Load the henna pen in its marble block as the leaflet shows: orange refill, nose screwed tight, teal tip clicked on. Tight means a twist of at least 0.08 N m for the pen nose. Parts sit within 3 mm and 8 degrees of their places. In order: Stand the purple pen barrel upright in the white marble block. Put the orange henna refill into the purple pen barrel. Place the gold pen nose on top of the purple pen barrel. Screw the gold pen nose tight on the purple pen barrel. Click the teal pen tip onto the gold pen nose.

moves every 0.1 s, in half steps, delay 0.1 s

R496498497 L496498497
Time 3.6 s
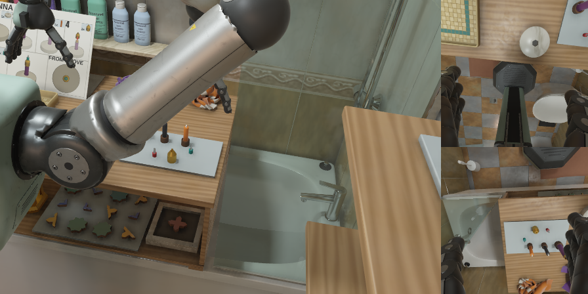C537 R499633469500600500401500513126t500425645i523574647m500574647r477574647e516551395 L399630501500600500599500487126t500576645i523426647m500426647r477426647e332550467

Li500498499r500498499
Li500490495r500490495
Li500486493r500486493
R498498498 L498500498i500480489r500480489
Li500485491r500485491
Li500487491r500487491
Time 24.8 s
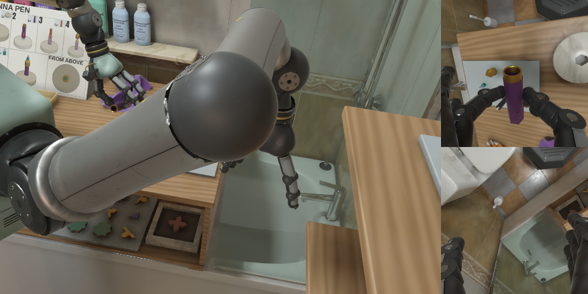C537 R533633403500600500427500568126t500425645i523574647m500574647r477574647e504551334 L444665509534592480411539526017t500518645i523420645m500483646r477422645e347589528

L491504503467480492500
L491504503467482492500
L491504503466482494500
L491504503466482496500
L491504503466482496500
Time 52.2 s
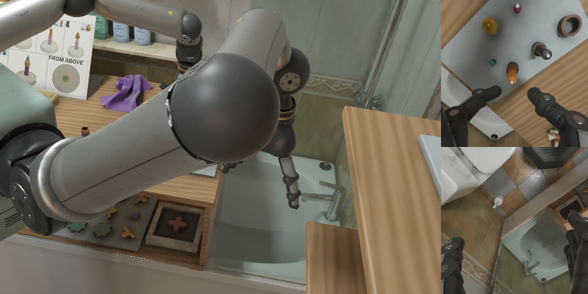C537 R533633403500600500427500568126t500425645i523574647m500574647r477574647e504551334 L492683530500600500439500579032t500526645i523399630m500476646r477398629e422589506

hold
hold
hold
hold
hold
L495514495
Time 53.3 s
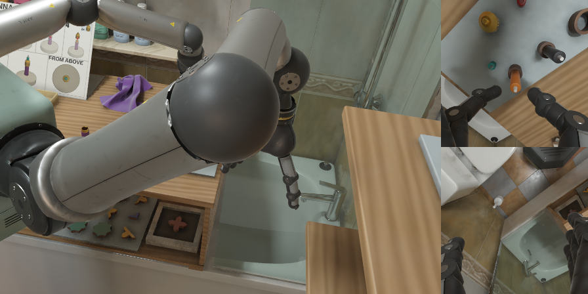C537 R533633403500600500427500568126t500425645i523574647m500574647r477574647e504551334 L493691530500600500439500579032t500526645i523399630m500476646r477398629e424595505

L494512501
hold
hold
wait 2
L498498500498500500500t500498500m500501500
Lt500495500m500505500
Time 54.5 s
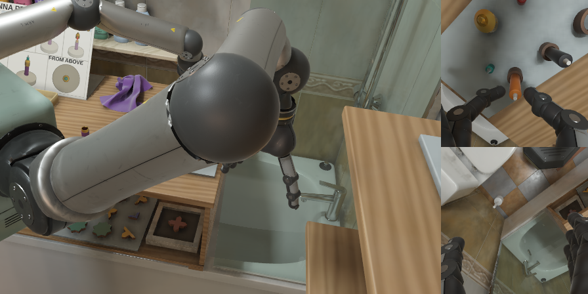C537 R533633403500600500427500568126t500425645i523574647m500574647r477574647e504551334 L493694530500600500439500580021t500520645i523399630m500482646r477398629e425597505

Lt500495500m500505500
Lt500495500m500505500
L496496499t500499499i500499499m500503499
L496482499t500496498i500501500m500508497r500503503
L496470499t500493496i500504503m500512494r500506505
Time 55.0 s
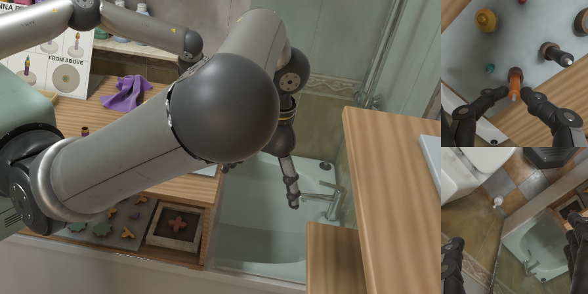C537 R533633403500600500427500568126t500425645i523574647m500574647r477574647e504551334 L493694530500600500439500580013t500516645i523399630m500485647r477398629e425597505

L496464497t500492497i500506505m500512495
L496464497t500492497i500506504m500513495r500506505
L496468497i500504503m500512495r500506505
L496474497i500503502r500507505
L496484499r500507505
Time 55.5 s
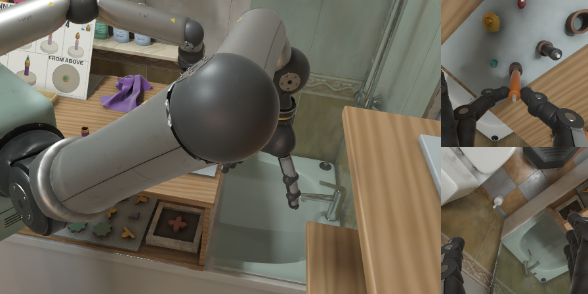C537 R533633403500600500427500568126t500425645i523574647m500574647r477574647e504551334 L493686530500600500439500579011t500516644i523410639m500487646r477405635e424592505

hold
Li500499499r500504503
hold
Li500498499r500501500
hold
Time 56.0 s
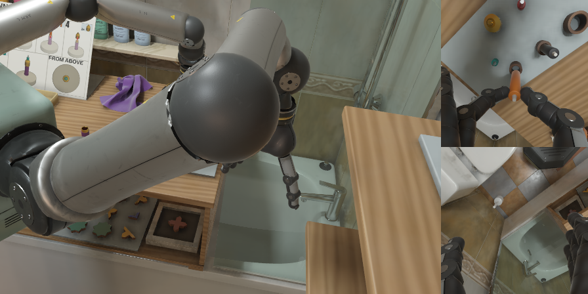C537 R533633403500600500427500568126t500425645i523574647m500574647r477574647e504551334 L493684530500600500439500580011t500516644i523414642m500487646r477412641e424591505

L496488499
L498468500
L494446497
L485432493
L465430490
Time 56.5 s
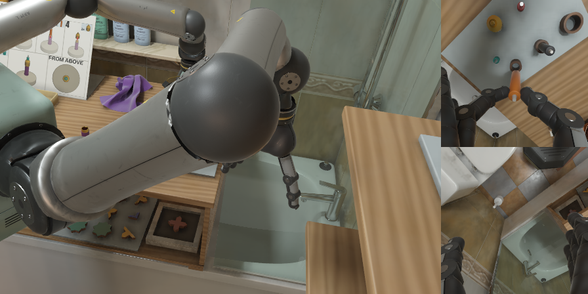C537 R533633403500600500427500568126t500425645i523574647m500574647r477574647e504551334 L493678529500600500439500580011t500516644i523412641m500487646r477417644e423588504

L440438484
L417454478498500498500
L402470477
L395482474e399474546
L394488470498500500500e399466531
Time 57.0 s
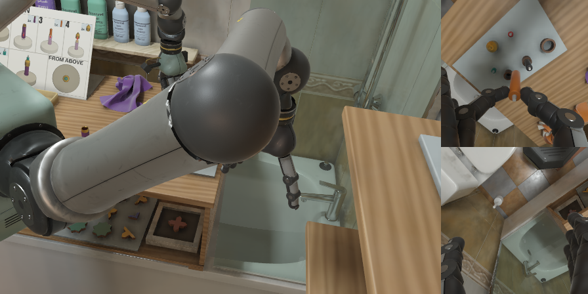C537 R533633403500600500427500568126t500425645i523574647m500574647r477574647e504551334 L477664525501600500439501580011t500515644i523412641m500487646r477417644e403575514

L398488468e403470522
L398486470498500500500e403482520
L397486474
L395490474498500500500
L396494470
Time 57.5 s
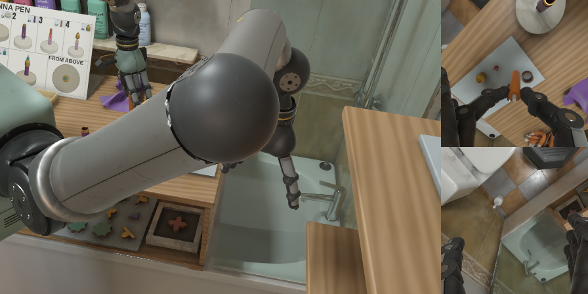C537 R533633403500600500427500568126t500425645i523574647m500574647r477574647e504551334 L449661517503600500440502580011t500515644i523412641m500487646r477417644e375569521

L404500467498500500500
L414508471498500500500e422514503
L425518477e433516503
L440524484e451520504
L459524491e469520505
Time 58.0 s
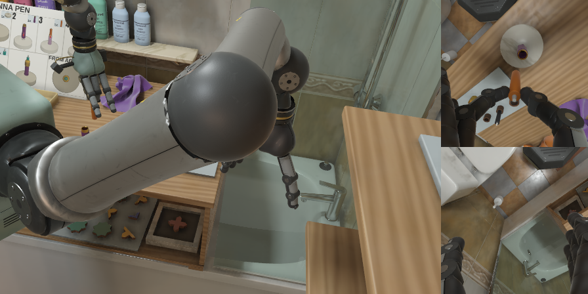C537 R533633403500600500427500568126t500425645i523574647m500574647r477574647e504551334 L425662510504600499440504580011t500515644i523412641m500487646r477417644e351573523

L475520494e483514503
L489508496
hold
hold
hold
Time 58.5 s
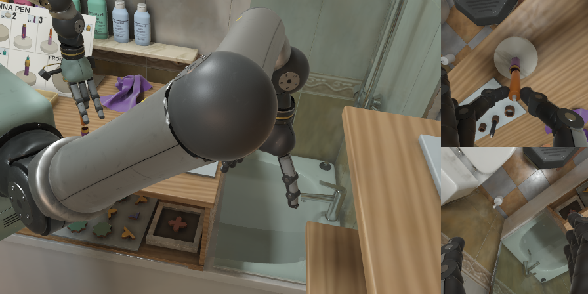C537 R533633403500600500427500568126t500425645i523574647m500574647r477574647e504551334 L419666508504600498440503580011t500515644i523412641m500487646r477417644e346576524

L500504498
L502510498
L502512498498500498500
L500510498
L496510497
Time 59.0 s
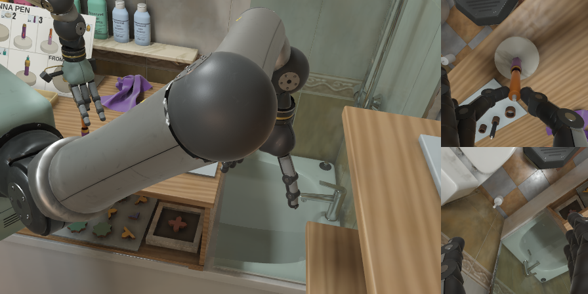C537 R533633403500600500427500568126t500425645i523574647m500574647r477574647e504551334 L419668508504600498440504580011t500515644i523412641m500487646r477417644e347577524

L496510497
L498510500
L498508500
hold
hold
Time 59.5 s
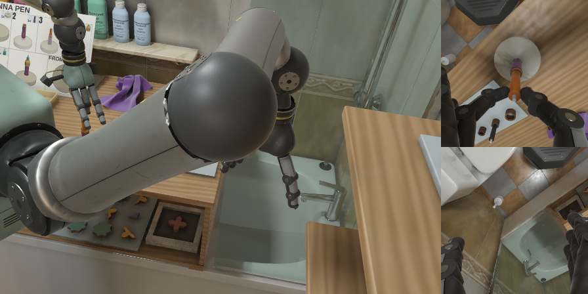C537 R533633403500600500427500568126t500425645i523574647m500574647r477574647e504551334 L419671508504600498440505580011t500515644i523412641m500487646r477417644e347578525

hold
L498512498
L500528498
L500536500
L498536502
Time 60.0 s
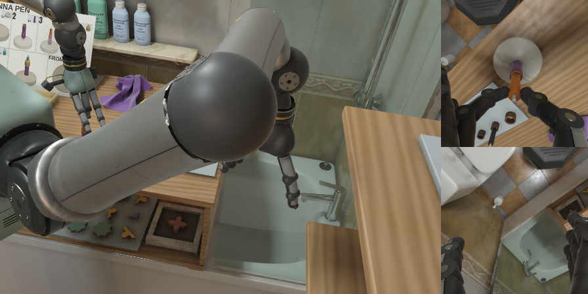C537 R533633403500600500427500568126t500425645i523574647m500574647r477574647e504551334 L419675508504600498440505580011t500515644i523412641m500487646r477417644e348580526

L496534499
L496528497e511506504
L496520497e512504502
L498514498
L498508498
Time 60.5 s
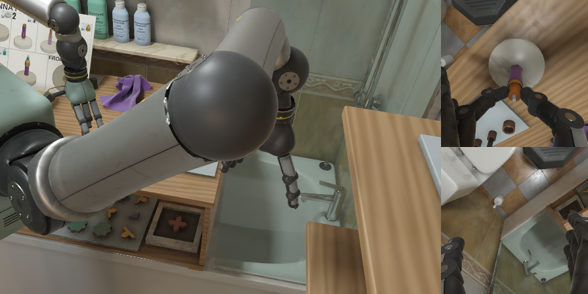C537 R533633403500600500427500568126t500425645i523574647m500574647r477574647e504551334 L419683508504600498440504580011t500515644i523412641m500487646r477417644e350583527

L498504500
L498500500
hold
Lt500494498m500509497r500495497
Lt500498499i500499500m500503499r500498499
L498500498500498500500t500501500m500499500r500500501
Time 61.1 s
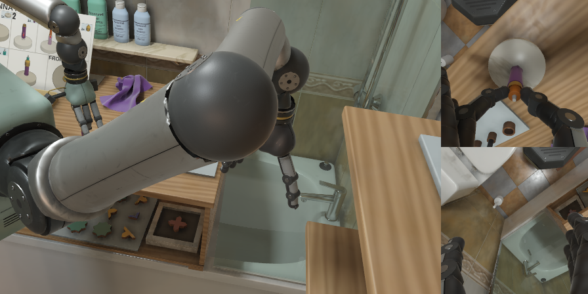C537 R533633403500600500427500568126t500425645i523574647m500574647r477574647e504551334 L419684508504600498440505580011t500516644i523412641m500487646r477417644e350584528

hold
L496496499t500501500r500501500
L496480499500502500500t500501500m500499500r500502501
L502460498t500504500i500498499m500496500r500497499
L522446500t500508500i500493495m500492500r500492496
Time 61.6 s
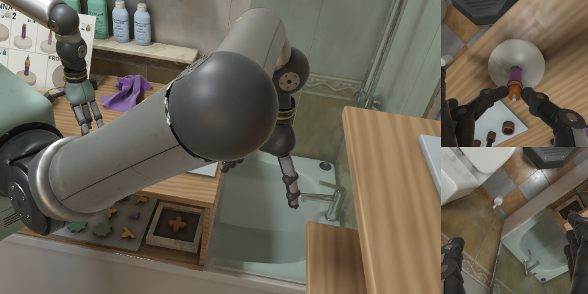C537 R533633403500600500427500568126t500425645i523574647m500574647r477574647e504551334 L419682508504600498439505579015t500517645i523412640m500485646r477418644e349583527

L549446500502500502500t500510500i500490493m500490500r500487492
L582474498t500510500i500491493m500490500r500486489e592466494
L605504494502500502500
L611516493502500502500i500494494r500493494
L611514493i500496496r500495496
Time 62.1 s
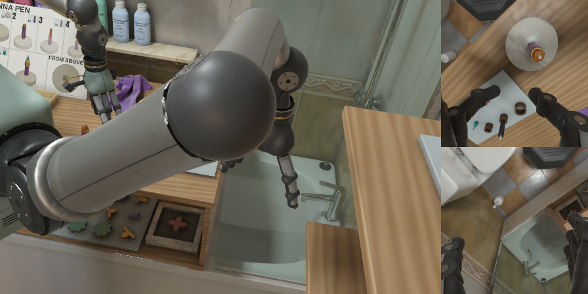C537 R533633403500600500427500568126t500425645i523574647m500574647r477574647e504551334 L435674508503600498440503580037t500528645i523402633m500473647r477406636e366576525

L606512498502500500500i500497497
L601512501502500500500r500496497e607506470
L599514503502500500500r500496497
L595516504r500496497
L584522504r500496496
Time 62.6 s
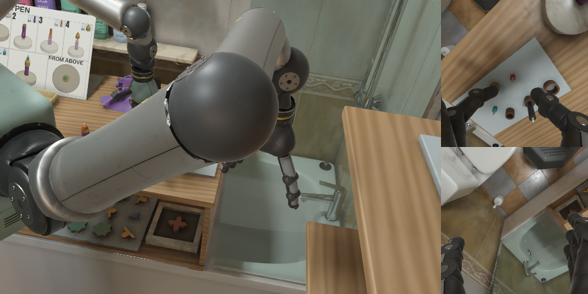C537 R533633403500600500427500568126t500425645i523574647m500574647r477574647e504551334 L465678508500600499439501580040t500530645i523401632m500472647r477403634e396578519

L571526502500500500500r500496496
L551524501
L532516501
L512508500
hold
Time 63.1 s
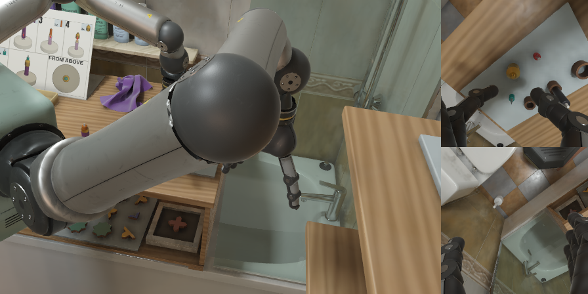C537 R533634403500600500427500568126t500425645i523574647m500574647r477574647e504551334 L483685508500600499439500580040t500530645i523401632m500472647r477398629e413584512

hold
hold
L498520502
L498544502502500498500
L498560500
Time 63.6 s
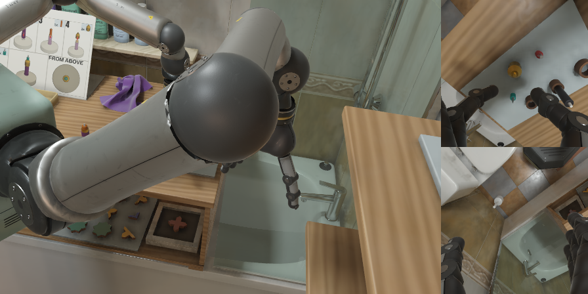C537 R533633403500600500427500568126t500425645i523574647m500574647r477574647e504551334 L483687508500600500439500580040t500530645i523401632m500472647r477398629e414586512

L498564498e519536497
L500558500
L500550500500500500500
L498540500
L496532501
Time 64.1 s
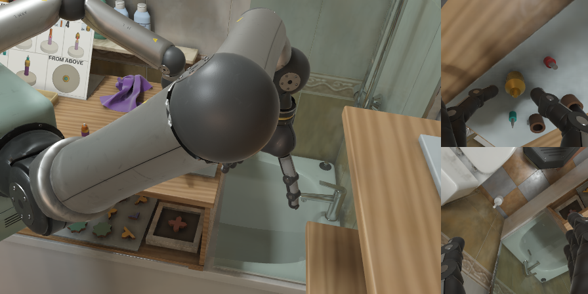C537 R533633403500600500427500568126t500425645i523574647m500574647r477574647e504551334 L484703508500600500439500579040t500530645i523401632m500472647r477398629e417595512

L496518501
hold
hold
hold
L496496497t500497500m500503500
L496496497t500496500m500505500
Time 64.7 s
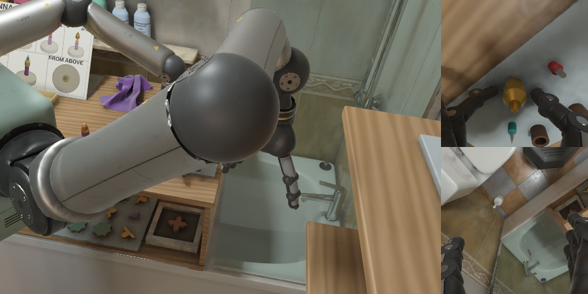C537 R533633403500600500427500568126t500425645i523574647m500574647r477574647e504551334 L484707509500600500439500580040t500530645i523401632m500472647r477398629e418598512

L496496497t500496500
L496498499500498500500t500496500m500505500
L496498499t500496500m500505500
Lt500496500m500505500
Lt500496500m500505500
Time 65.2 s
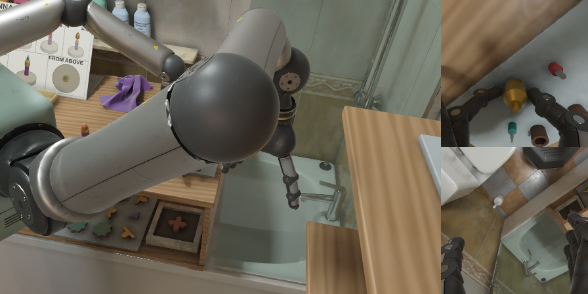C537 R533633403500600500427500568126t500425645i523574647m500574647r477574647e504551334 L484707508500600500439500579029t500525645i523401632m500478646r477398629e418598512

L496498499t500496500m500505500
Lt500498500m500504499
L496496499t500492498i500499499m500513495r500503503
L496486499t500487495i500502502m500521491r500506505
L498474500t500485494i500505504m500523490r500506505
L498466500t500483494i500506504m500523490r500506505
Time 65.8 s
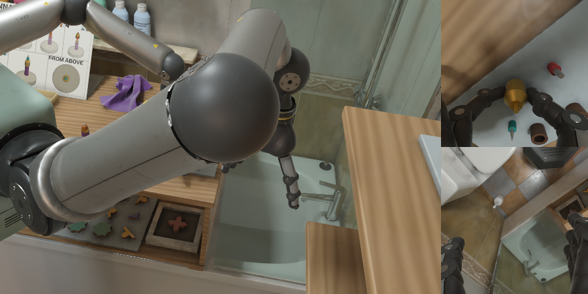C537 R533633403500600500427500568126t500425645i523574647m500574647r477574647e504551334 L484705508500600500439500579022t500522645i523403634m500483646r477401632e418597512

L496466499500502500500t500484494i500506504r500506505
L496470499i500506504r500507505
L496474501i500507504r500507505
L496484501i500507504r500507504
Li500506503r500507504
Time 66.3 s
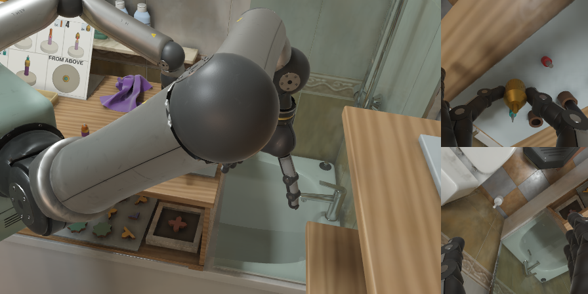C537 R533633403500600500427500568126t500425645i523574647m500574647r477574647e504551334 L483698508500600500439500580021t500521644i523413641m500482646r477410639e416592512

Li500506503
Lr500506503
L496496499i500505502
L498478500
L498458502r500504502
L494438499500496500500e491462494
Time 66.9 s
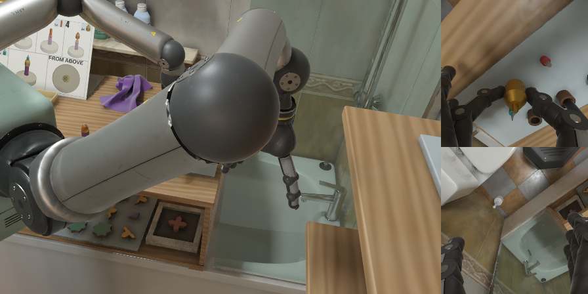C537 R533633403500600500427500568126t500425645i523574647m500574647r477574647e504551334 L483696508500600500439500580021t500521644i523422645m500482646r477419644e416591512

L489430496500492500500e485456495
L476430496500482500500e473462505
L460442497498472500500e463470514
L451458502498466500500
L447476503500464500500
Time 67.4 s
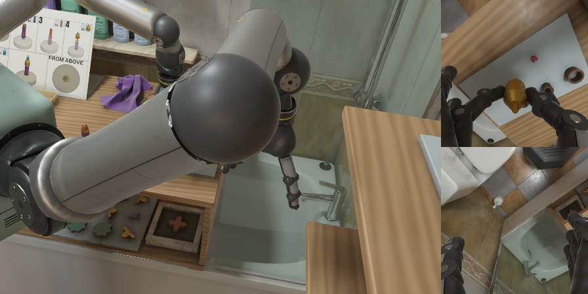C537 R533633403500600500427500568126t500425645i523574647m500574647r477574647e504551334 L479679507501600500430500571021t500521644i523422645m500482646r477422645e408581513

L447486501500464500500
L447490499500464502500
L447490499500464502500
L447488499500464500500
L447488499500464500500e455486513
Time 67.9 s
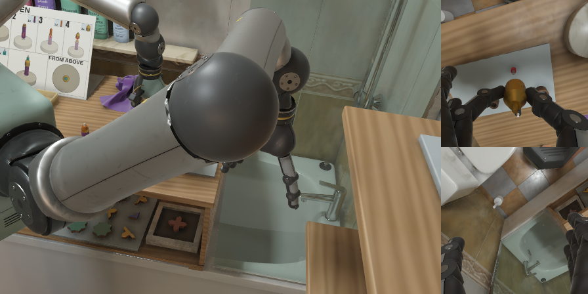C537 R533633403500600500427500568126t500425645i523574647m500574647r477574647e504551334 L466675508500600500410500544021t500521644i523422645m500482646r477422645e396580520

L447490499500464500500e461478505
L449490499498464500500e458488509
L449490501498464500500e455498513
L449490501500466502500e458500511
L451490502500466502500e460500509
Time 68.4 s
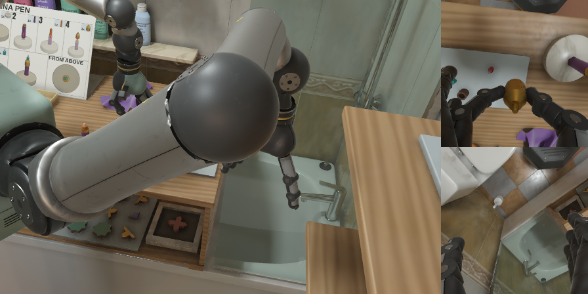C537 R533633403500600500427500568126t500425645i523574647m500574647r477574647e504551334 L452673508501600500401501510021t500521644i523422645m500482646r477422645e383577523

L451490500500464500500e457490505
L448490497500464500500e455482500
L450490497500466500500e457488501
L448490497500464500500e453498504
L445494499500464502500e452506506
